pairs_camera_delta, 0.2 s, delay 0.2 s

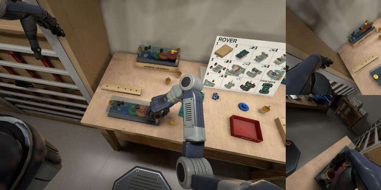R 72 103 659, 0 57 82, -99 11 -8, 34, tips 15 22 124, 23 71 126, 6 70 125, -10 41 61, -22 40 55. L -287 -160 418, 0 57 82, -21 80 -56, 96, tips 15 12 123, 21 -106 124, 4 -106 125, -13 -107 122, -28 -104 102. Base. Head 12 55. Camera 685, 0 -57 -82

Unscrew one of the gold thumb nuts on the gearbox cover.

R: position x=+0 y=+1 z=+0 rotation rx=-0.2 ry=+8.3 rz=+11.8 grip=+1 thumb thumb_x=+0 thumb_y=+0 thumb_z=+1 index index_x=+0 index_y=+0 index_z=+0 middle middle_x=+0 middle_y=+1 middle_z=+1 ring ring_x=+0 ring_y=-2 ring_z=+3 little little_x=+1 little_y=+0 little_z=+4 | L: position x=+0 y=+0 z=+0 | base forward=+0 left=+0 turn_left=+0.0 | head pan=-0.1 tilt=-0.1
